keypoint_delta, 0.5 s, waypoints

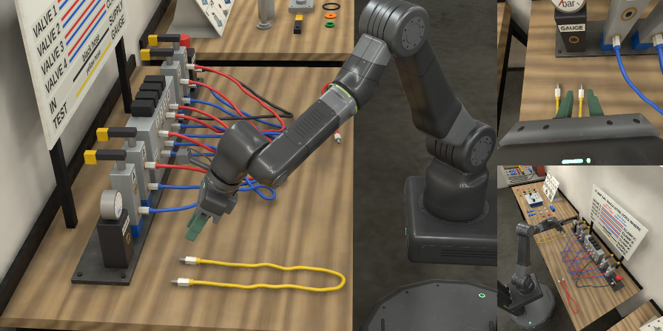R -158 936 1219, -50 87 2, 5 0 100, 26. Base. Camera 1025, -3 54 84, 100 5 0

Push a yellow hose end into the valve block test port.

R502531493494498505502497517 B500500500
